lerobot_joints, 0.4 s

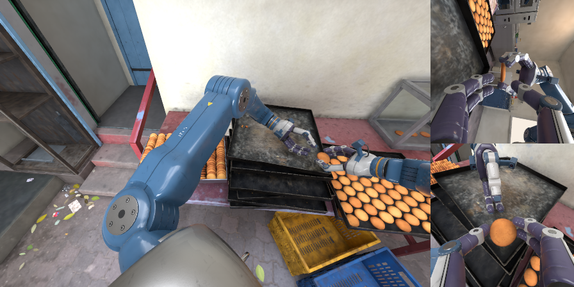R joints 124 -17 71 80 -55 -37, 669 93 992, 16 79 -60, 98 -9 16, 40, tips 0 -29 145, 12 25 146, -12 31 147. L joints 112 19 64 70 -84 43, 662 153 998, 12 -97 -21, -3 -22 98, 28, tips 0 24 145, 12 -22 146, -12 -22 146. Torso joints 705. Camera 130 62 1467, 43 53 -73, 77 -64 -1
{"right_j1.pos": 124.0, "right_j2.pos": -17.2, "right_j3.pos": 71.0, "right_j4.pos": 80.1, "right_j5.pos": -54.9, "right_j6.pos": -36.7, "right_grip.pos": 32, "right_thumb_x.pos": 0.0, "right_thumb_y.pos": -29.1, "right_thumb_z.pos": 145.1, "right_index_x.pos": 11.5, "right_index_y.pos": 25.2, "right_index_z.pos": 145.9, "right_middle_x.pos": -11.5, "right_middle_y.pos": 31.2, "right_middle_z.pos": 146.7, "left_j1.pos": 111.9, "left_j2.pos": 18.5, "left_j3.pos": 64.1, "left_j4.pos": 69.6, "left_j5.pos": -84.3, "left_j6.pos": 42.9, "left_grip.pos": 22, "left_thumb_x.pos": 0.0, "left_thumb_y.pos": 23.6, "left_thumb_z.pos": 145.4, "left_index_x.pos": 11.5, "left_index_y.pos": -21.8, "left_index_z.pos": 146.2, "left_middle_x.pos": -11.5, "left_middle_y.pos": -21.9, "left_middle_z.pos": 146.2, "t1.pos": 705.0}

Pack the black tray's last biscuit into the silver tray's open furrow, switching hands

{"right_j1.pos": 124.0, "right_j2.pos": -17.1, "right_j3.pos": 71.0, "right_j4.pos": 80.1, "right_j5.pos": -54.9, "right_j6.pos": -36.8, "right_grip.pos": 20, "right_thumb_x.pos": 0.0, "right_thumb_y.pos": -24.2, "right_thumb_z.pos": 144.2, "right_index_x.pos": 11.5, "right_index_y.pos": 24.8, "right_index_z.pos": 146.1, "right_middle_x.pos": -11.5, "right_middle_y.pos": 24.6, "right_middle_z.pos": 145.7, "left_j1.pos": 111.7, "left_j2.pos": 16.9, "left_j3.pos": 64.2, "left_j4.pos": 71.2, "left_j5.pos": -83.5, "left_j6.pos": 43.6, "left_grip.pos": 17, "left_thumb_x.pos": 0.0, "left_thumb_y.pos": 18.6, "left_thumb_z.pos": 144.4, "left_index_x.pos": 11.5, "left_index_y.pos": -18.8, "left_index_z.pos": 146.2, "left_middle_x.pos": -11.5, "left_middle_y.pos": -18.9, "left_middle_z.pos": 146.2, "t1.pos": 705.0}
